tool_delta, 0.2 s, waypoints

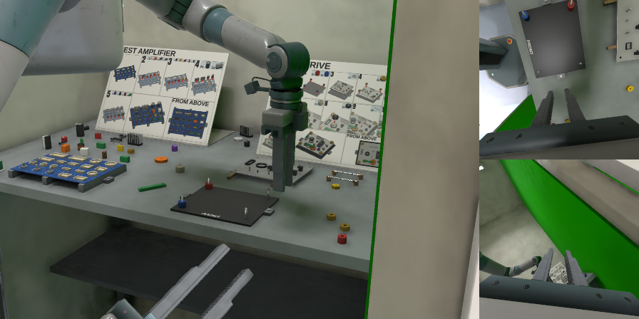R -8 343 619, 64 -46 61, 69 69 -21, 30. L 96 429 1138, 0 100 -1, 47 1 88, 29. Base. Camera 512, 0 31 95, 100 -1 0

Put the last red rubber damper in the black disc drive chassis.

R500500500 L425477500500499500500 B500500500
